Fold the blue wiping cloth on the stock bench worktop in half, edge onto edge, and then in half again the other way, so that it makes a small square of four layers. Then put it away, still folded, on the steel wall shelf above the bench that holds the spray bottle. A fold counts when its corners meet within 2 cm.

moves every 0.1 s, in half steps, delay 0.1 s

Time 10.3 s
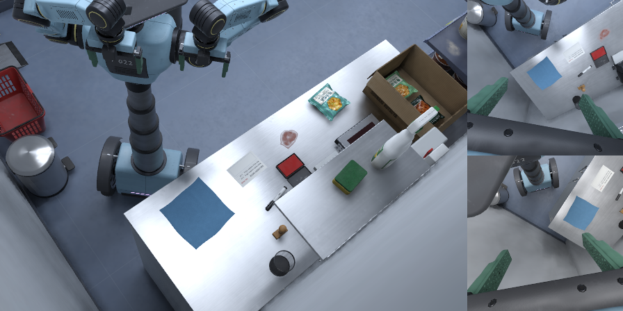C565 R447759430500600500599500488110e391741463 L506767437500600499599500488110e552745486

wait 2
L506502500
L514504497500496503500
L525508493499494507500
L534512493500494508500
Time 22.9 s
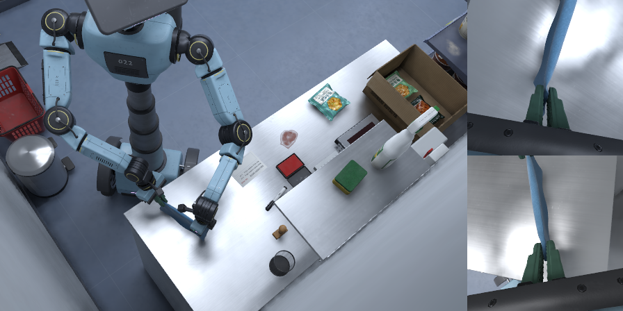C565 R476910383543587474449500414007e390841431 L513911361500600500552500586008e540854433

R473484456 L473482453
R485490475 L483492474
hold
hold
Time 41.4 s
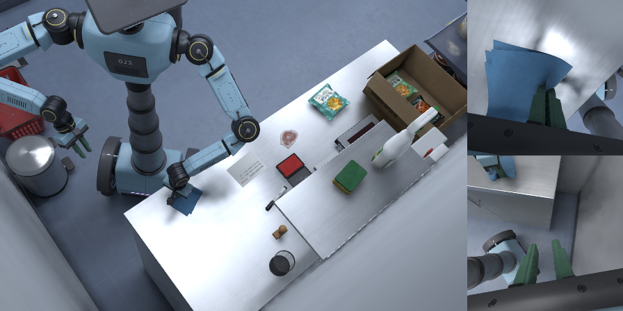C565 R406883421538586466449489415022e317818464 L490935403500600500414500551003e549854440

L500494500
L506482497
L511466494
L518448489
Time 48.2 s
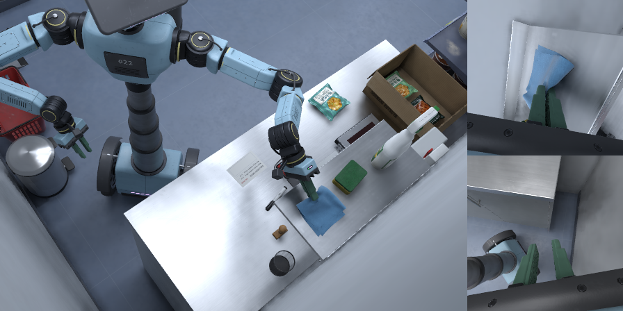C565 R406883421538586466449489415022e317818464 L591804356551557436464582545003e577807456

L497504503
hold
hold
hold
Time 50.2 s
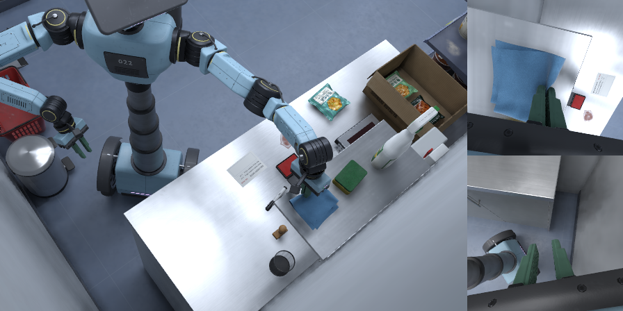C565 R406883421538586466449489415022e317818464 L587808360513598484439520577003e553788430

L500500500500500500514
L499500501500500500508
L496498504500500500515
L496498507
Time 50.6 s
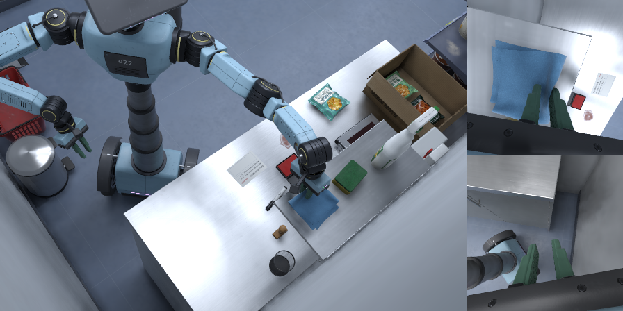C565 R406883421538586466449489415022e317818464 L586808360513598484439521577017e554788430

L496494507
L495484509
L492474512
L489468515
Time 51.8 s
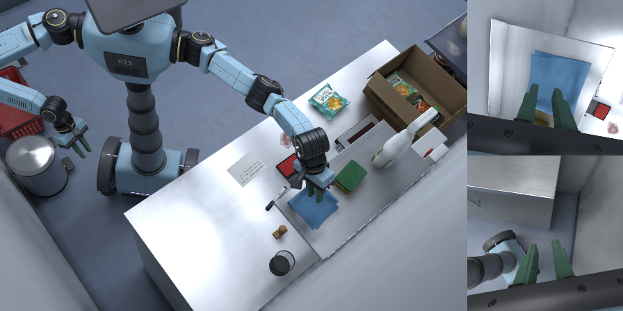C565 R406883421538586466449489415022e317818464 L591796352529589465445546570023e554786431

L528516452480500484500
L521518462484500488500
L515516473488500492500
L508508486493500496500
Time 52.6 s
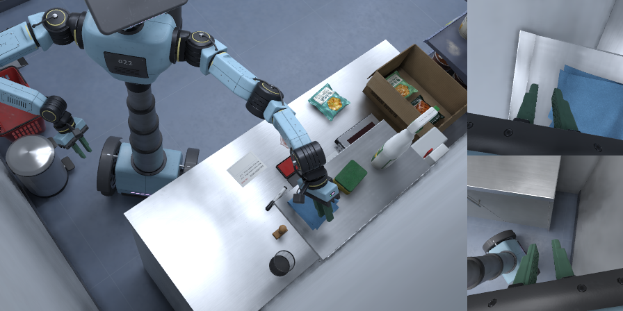C565 R406883421538586466449489415022e317818464 L598800340540577450452564560023e555792431

L510518495
L514522494
L514522494
L507518496
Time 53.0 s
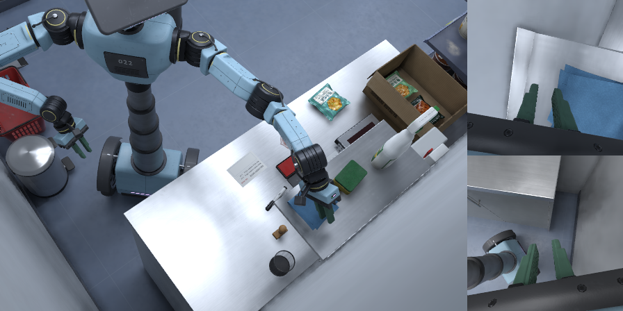C565 R406883420538586466449489415022e317818464 L600803339540577450452564560023e555793430

L501512496
L500508500
L499508499
L498506496
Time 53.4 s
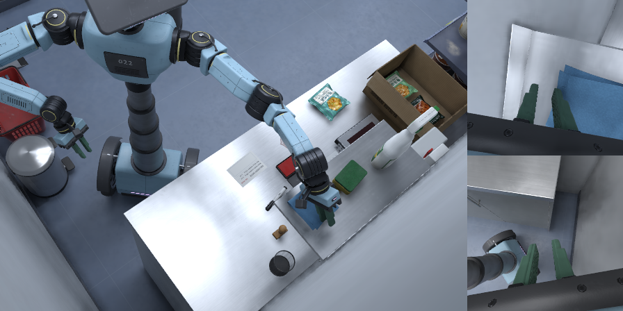C565 R406883421538586466449489415022e317818464 L601806338540577450452564560023e555794430

L496504493
L494502492
L497504492
hold
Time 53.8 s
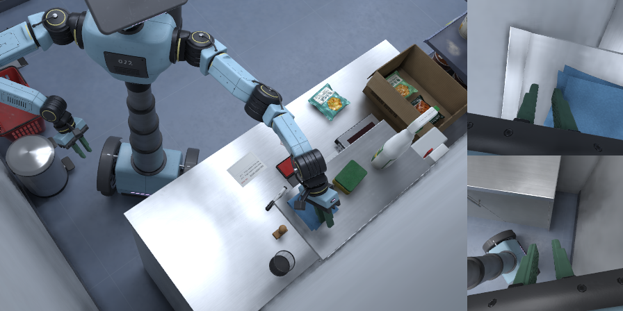C565 R406882421538586466449489415022e317818464 L600807337540577450452564560022e554794429

L500502497
hold
hold
L500496500
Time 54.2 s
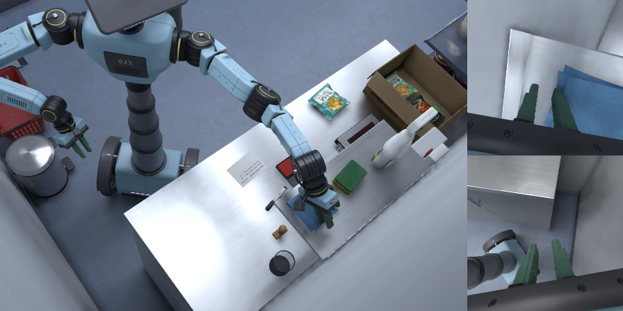C565 R406883421538586466449489415022e317818464 L600807337540577450452564560022e553793429

L500486500499498501500
L497474503492482514500
L492468509483464528504
L492478509479456535500
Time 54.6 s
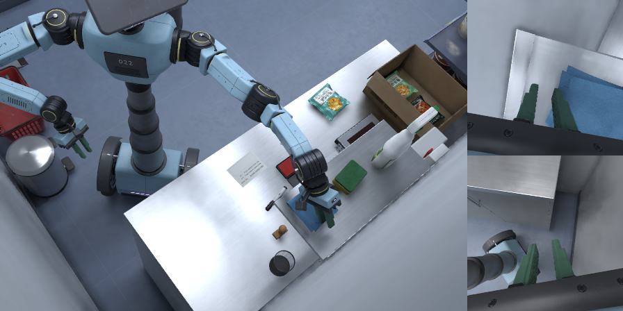C565 R406883420538586466449489415022e317818464 L600804337539577451446563556023e551790428

L499494510479454535504
L502500507479456535500
L503500506479456535504
L499500507479456535500
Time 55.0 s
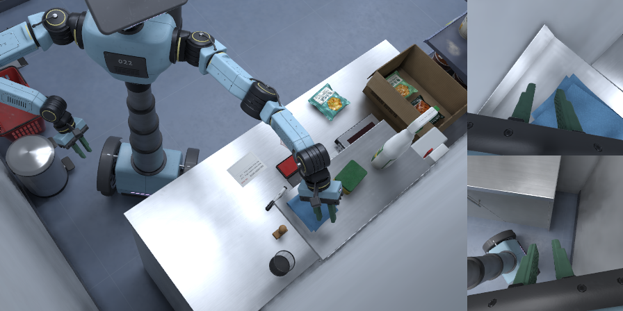C565 R406883421538586466449489415022e317818464 L599801339536579450418552523031e551789428

L496500507479456535504
L500502506479456535500
L502502504479454535504
L500502503479454535500
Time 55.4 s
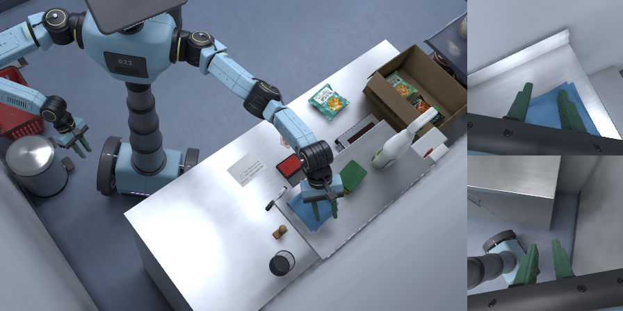C565 R406882421538586466449489415022e317818464 L599801340532580449405529486039e554790430

L499502501480458533500
L499502501484464529500
L499500501488474522500
L500500500493486510500
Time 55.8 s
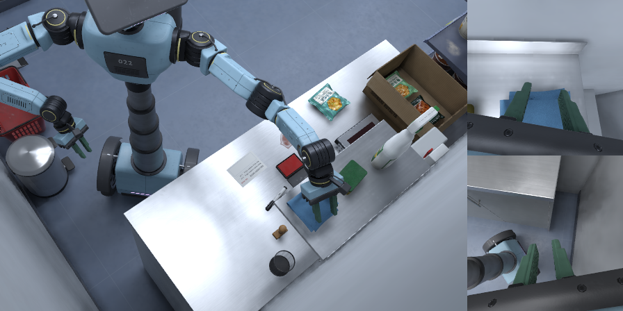C565 R406883421538586466449489415022e317818464 L599802340529579447411502455043e556792431

L500500500497496503505
hold
L500500500
L500500500500500500497
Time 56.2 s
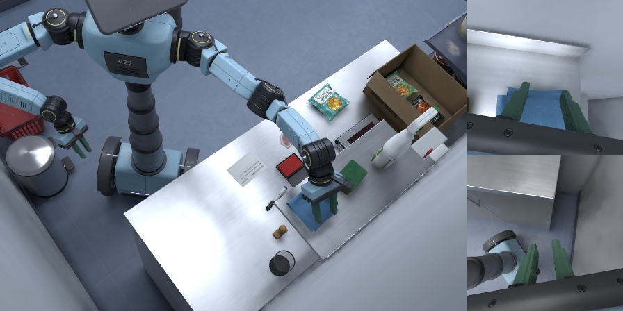C565 R406883421538586466449489415022e317818464 L599802341528579446414496449048e556793431

L500500500
hold
hold
L510514495500498500491
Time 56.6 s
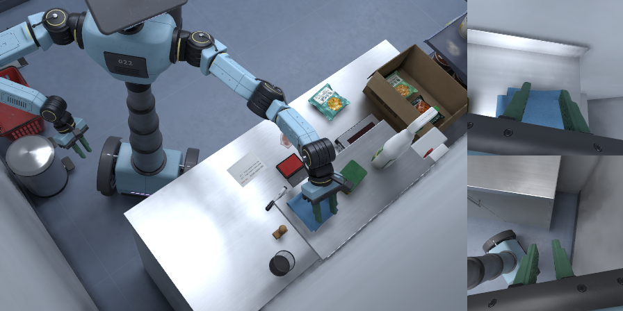C565 R406883421538586466449489415022e317818464 L599802341528579446414496449045e557793431

L518526492
L514530494500498500500
L506524497
L501518501497500503500
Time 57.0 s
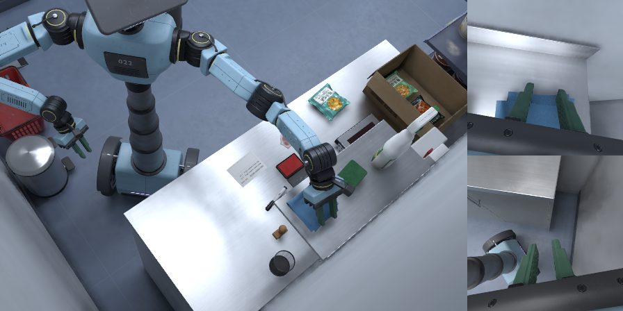C565 R406883420538586466449489415022e317818464 L601807339529579446415496448036e556794431

L500514503497500506500
L501510501
L500506497500500500505
L500508497500496500500
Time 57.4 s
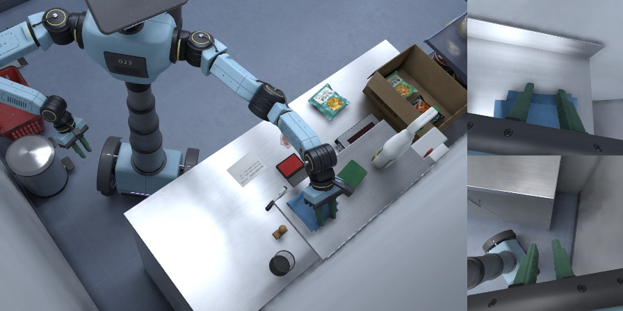C565 R406882421538586466449489415022e317818464 L601809340527579445415493448036e558797432

L500508497500494500500
L500508494501490501500
L501508493503488500506
L498506493503488500500
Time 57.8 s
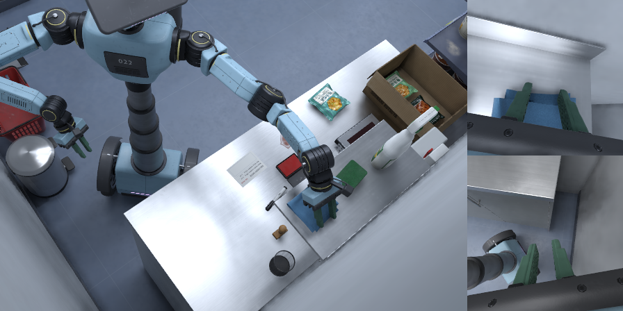C565 R406882421538586466449489415022e317818464 L601809339531578446418493443046e558797431

L500506494503488500504
L500506494500488500500
L500506494500492500500
L501508496501496501500
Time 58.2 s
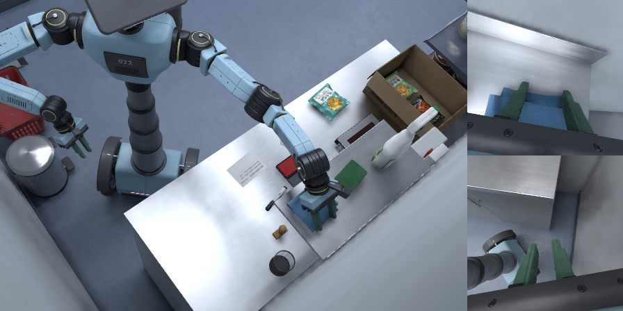C565 R406883421538586466449489415022e317818464 L601809338536578449423495437051e555796429

L500506497501498501500
L500506497
hold
L501506499500500503495
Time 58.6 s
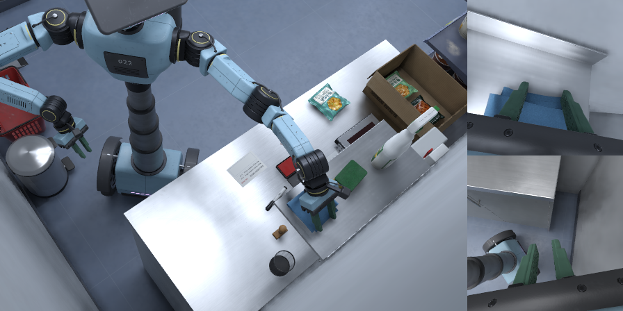C565 R406883421538586466449489415022e317818464 L600809338537579450423495436051e554795429

L503502500495500509500
L506500503491504513489
L509500508489514512500
L506500511493522507500
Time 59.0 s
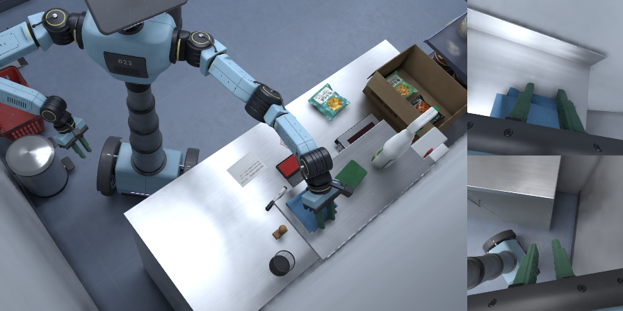C565 R406883420538586466449489415022e317818464 L601808338531578446422488438035e555795430

L504502507500518500500
L501502501505508494500
L500504497510502490500
L500506497509500487500
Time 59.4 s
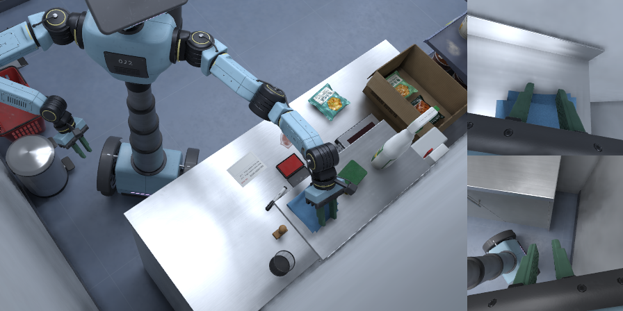C565 R406883421538586466449489415022e316818464 L602808339526578444416489446035e559797432

L499504499507498490500
L500504500505498494504
L499502499503494497500
L500502497501490499504
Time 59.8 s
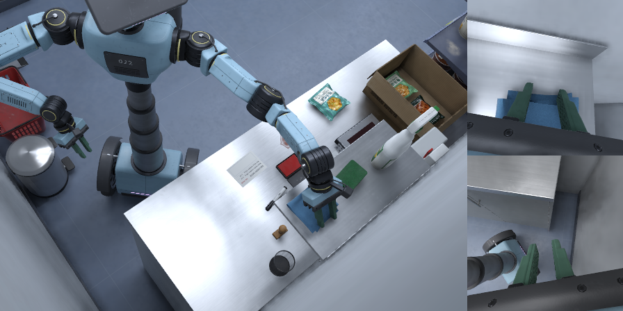C565 R406882421538586466449489415022e317818464 L602809339532579448417498445039e557796431

L498502496500490500500
L498502496500490500504
L498502496501490499500
L498502496501490499505
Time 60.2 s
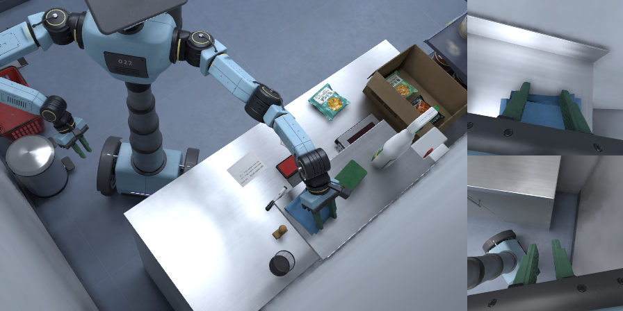C565 R406882421538586466449489415022e317818464 L601809339536579450421498439046e555795429

L497504494500492500500
L497504494500494500500
hold
hold
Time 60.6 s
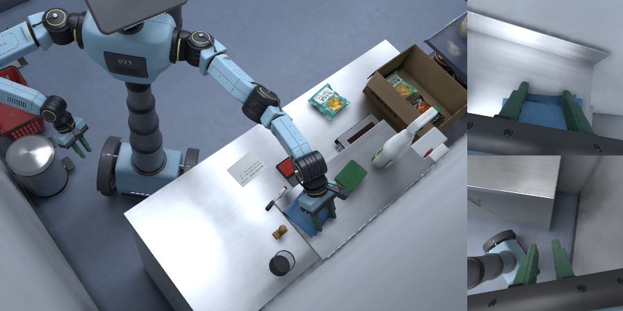C565 R406882421538586466449489415022e317818464 L600809338539579453424498435051e553794428

hold
L501504499500498503500
L501506499500498503503
L503506500499498501500
L504506501500496500504
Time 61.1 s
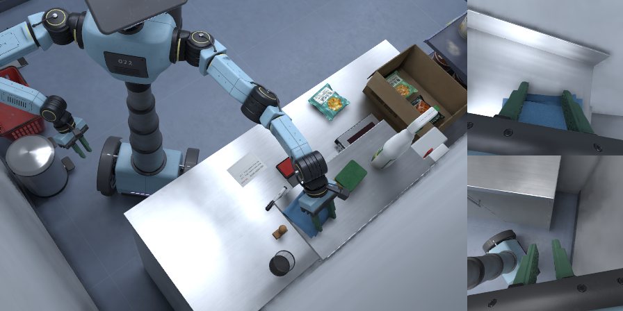C565 R406882421538586466449489415022e317818464 L600809338539579453425497434054e552794427

hold
L504506504501496501503
L506506505501494501500
L506506505501496501504
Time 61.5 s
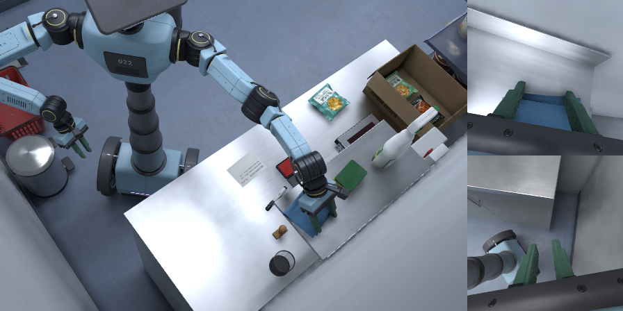C565 R406883421538586466449489415022e317818464 L601809338540579453427497432060e552794428

L506506505500496500500
L507506504500496500500
L506506503
hold
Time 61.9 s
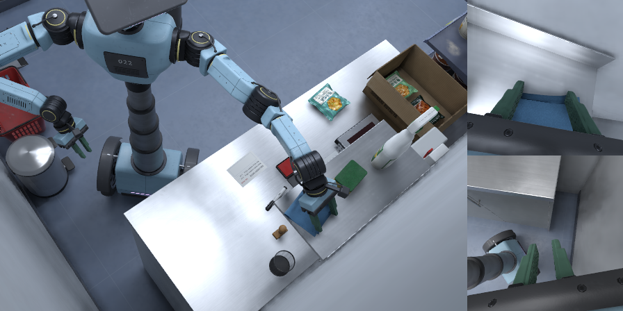C565 R406883421538586466449489415022e317818464 L601809339542579454429497430064e553795428

hold
L506506503501502501500
L507506504501506501500
L509504505500508500500
L510504507500510500500
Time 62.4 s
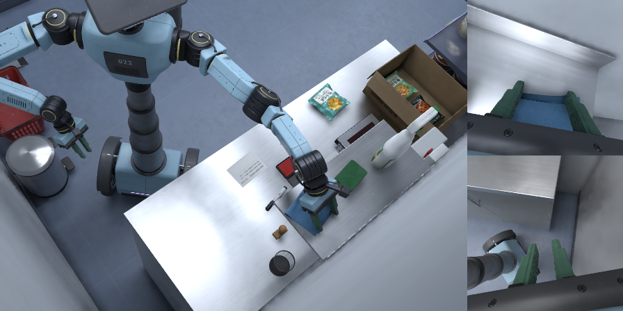C565 R406883421538586466449489415022e317818464 L602809339541579454427497431064e554795429

L512504508501510501500
L512502508501510501500
L510502507500510500500
L509500505500508500500
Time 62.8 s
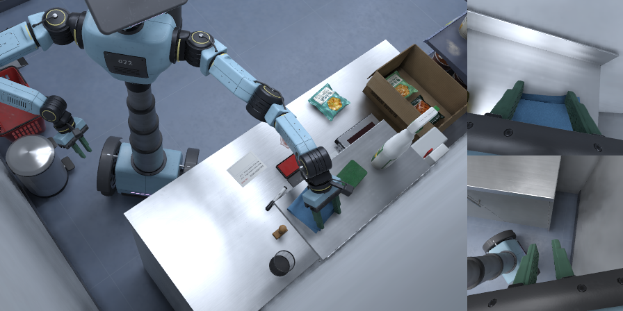C565 R406883421538586466449489415022e317818464 L604809341537579451423497437064e557796431

L507492504
L500482500
L490470493
L481464491500500497500
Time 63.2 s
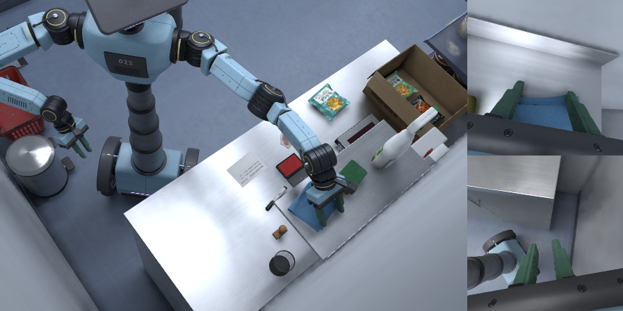C565 R406882421538586466449489415022e317818464 L605807342535579450420497440064e557794431

L467472486498500496500
L460486484497498494500
L464494486498498496500
L471498490500500497500
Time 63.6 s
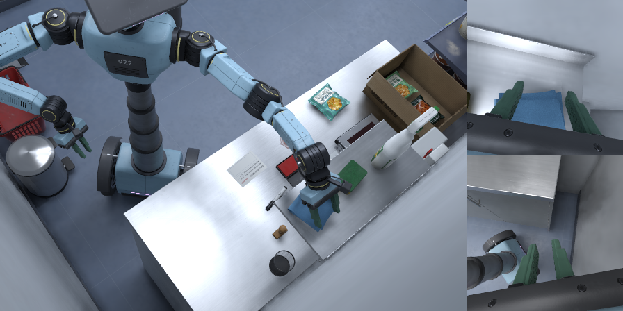C565 R406882421538586466449489415022e317818464 L598802339538578449421499439064e554792429

L481498494
hold
L500500500
hold
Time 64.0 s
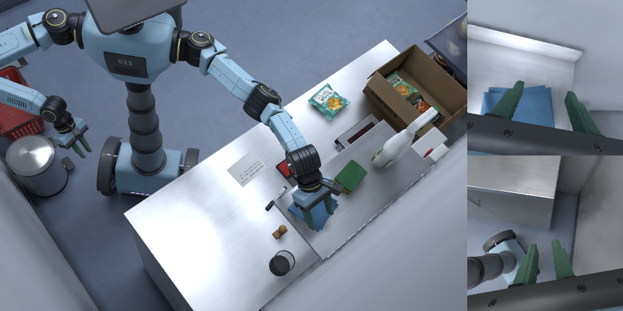C565 R406883421538586466449489415022e317818464 L594801337539577449421500439064e554793429

L501502501500500500495
L510500504500496500500
L523502505500494503490
L534506507500488506500
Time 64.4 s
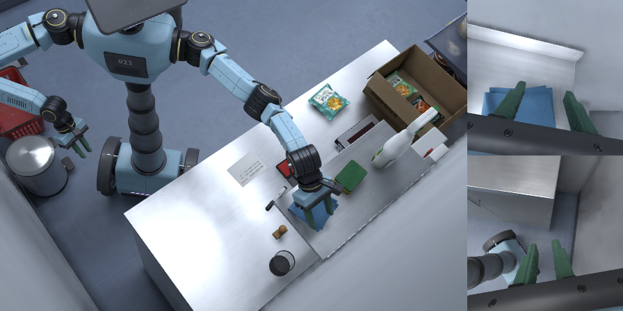C565 R406883421538586466449489415022e317818464 L595801338539577450421500438059e554793429

L539512511500484506494
L527522509500486506500
L514530508502490504500
L506528505
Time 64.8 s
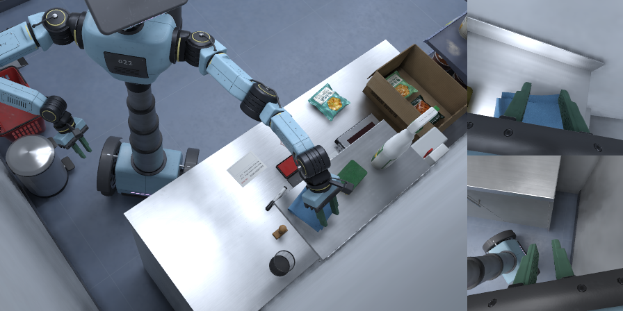C565 R406883421538586466449489415022e317818464 L602804340540579454428497431043e551790428

L503520503500498500500
L500514500
L499512499500500500504
L500506500500498500500
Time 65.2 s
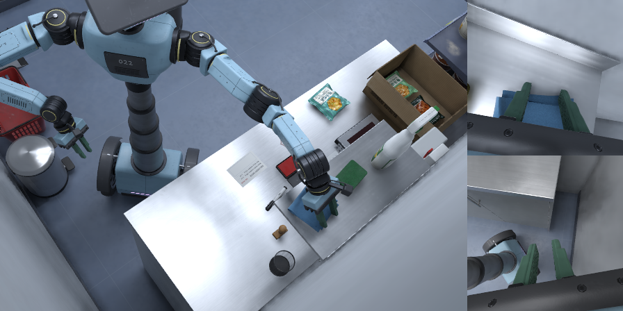C565 R406883421538586466449489415022e317818464 L603809340541579455429496429043e554794429

L501506501500498500507
L504506504501498501500
L504506504501498501500
L504504504500498503500
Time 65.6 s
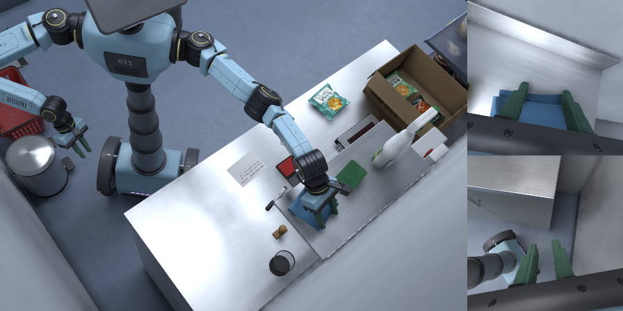C565 R406883421538586466449489415022e317818464 L603809341542579455430497429051e555795429

L503502503
L501494501
L500482500499500501500
L493468496
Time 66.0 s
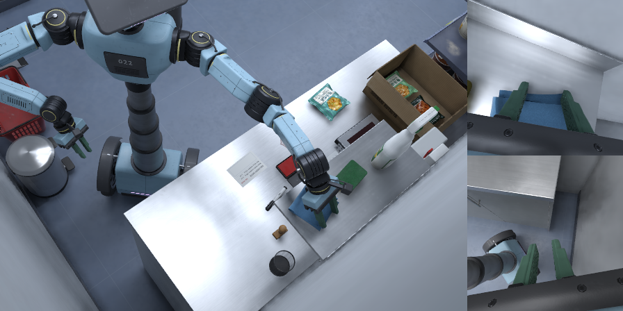C565 R406883421538586466449489415022e317818464 L603809341541580456431496428051e554794429

L486460492499504499500
L471466493498510493500
L463478496498516490500
L467492500498514490500
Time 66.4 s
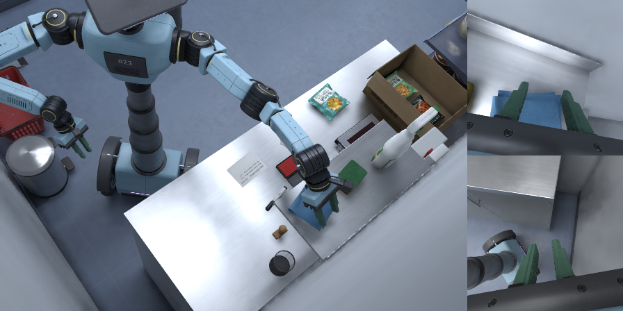C565 R406883420538586466449489415022e317818464 L600801340541578453428496431051e552790428

L473496502500510494500
L482498502500506497500
hold
hold
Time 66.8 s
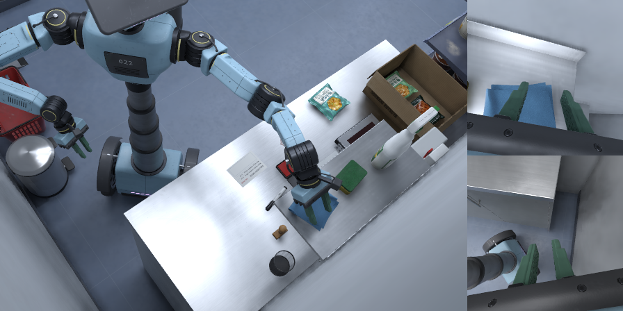C565 R406883421538586466449489415022e317818464 L594800340541576449423500437051e557795431

hold
hold
L510502501501496501503
L523502502503492503495
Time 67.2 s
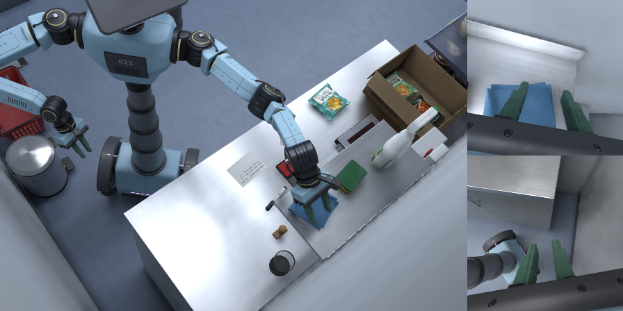C565 R406882421538586466449489415022e317818464 L594800340541576449422499437051e557795432

L538506506502488504500
L544514508503484506494
L534528507503486506500
L516536504502488504500
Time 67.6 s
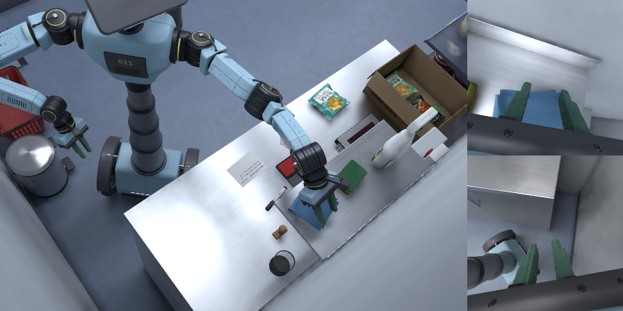C565 R406883421538586466449489415022e317818464 L601802341542578454428498430044e553791429

L507532501
L503520500
L500516500
L497512500
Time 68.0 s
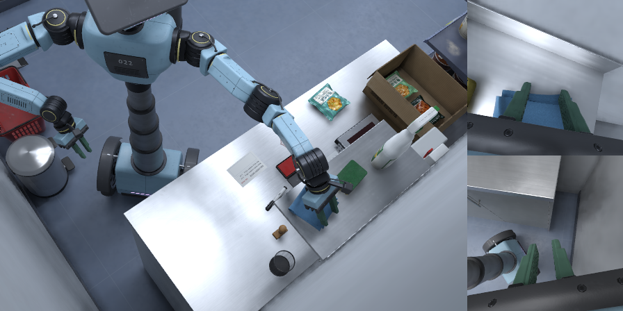C565 R406883420538586466449489415022e317818464 L604808342543579457432497427044e554794429

L500508500
L500506500501500501504
L501506499501498501500
L501506499501498501505
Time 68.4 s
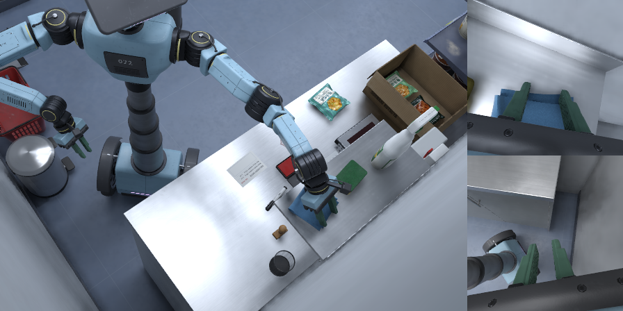C565 R406882421538586466449489415022e317818464 L603809342543579457432497427048e555795429

hold
L503506500501498501500
hold
hold
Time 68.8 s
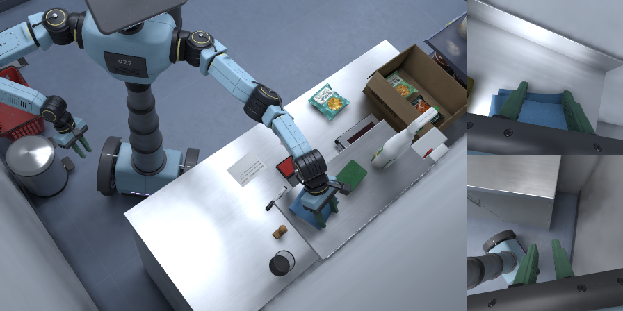C565 R406883421538586466449489415022e317818464 L603809342544579458433498426053e554795429

L501500501492500509500
L501496501484500518490
L506498505484506515500
L506500508490510507500
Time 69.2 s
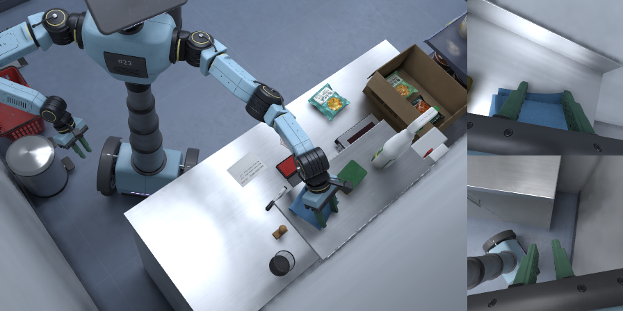C565 R406883421538586466449489415022e316818464 L603808342539579453433490426051e557796431

L503502506501506499500
L500506500511502491500
L499508499514500488500
L499508499511500488500
